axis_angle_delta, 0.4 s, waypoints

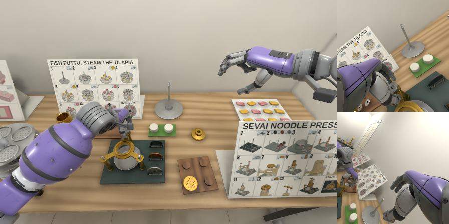R 449 -183 362, 32 38 -87, 56 66 50, 60, tips 15 10 124, 24 85 125, 7 85 125, -10 40 66. L 446 166 126, -1 -1 -100, -100 2 1, 37, tips 15 -21 125, 23 -73 126, 6 -73 126, -10 -40 66. Base. Head 0 48. Camera 97 0 621, 67 0 -74, 0 -100 0

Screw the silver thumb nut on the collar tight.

right position: 0.0 0.0 0.0; gripper: 5.9; index: 0.0 0.0 0.0; ring: 0.0 0.0 -0.1
left position: 0.1 0.0 0.0; rotation: 0.02 0.00 1.00 48.3; gripper: 3.0; thumb: 0.0 -0.5 0.0; index: 0.0 0.5 0.0; middle: 0.1 0.5 0.0; ring: 0.0 0.0 -0.1
base: 0.0 0.0 0.0
head: 0.0 -0.1
